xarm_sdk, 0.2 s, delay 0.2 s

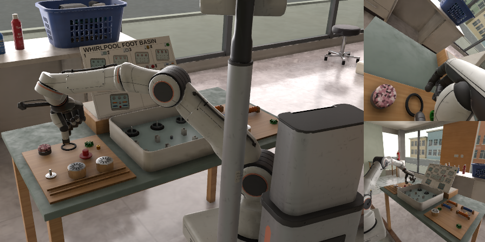R 643 465 36, -4 -15 -99, 98 -21 0, 33, tips 22 29 161, 22 105 163, 9 62 105, -14 57 94, -30 55 84. Base. Camera -795 582 754, 84 -34 -42, -36 -93 2
arm.set_servo_cartesian([642.7, 464.9, 35.8, -179.7, 8.6, 78.0])
arm.set_gripper_position(208)
arm.move_thumb(22.0, 28.8, 160.9)
arm.move_index(22.1, 104.7, 162.7)
arm.move_middle(8.8, 62.0, 105.3)
arm.move_ring(-14.2, 57.5, 93.6)
arm.move_little(-30.4, 55.3, 84.5)
base.move(0.0, 0.0, 0.0)

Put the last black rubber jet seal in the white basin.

arm.set_servo_cartesian([643.4, 466.8, 19.2, -179.9, 7.9, 78.6])
arm.move_index(22.2, 104.6, 163.3)
arm.move_middle(8.8, 62.0, 105.4)
arm.move_ring(-14.3, 58.1, 92.9)
arm.move_little(-30.1, 55.4, 84.6)
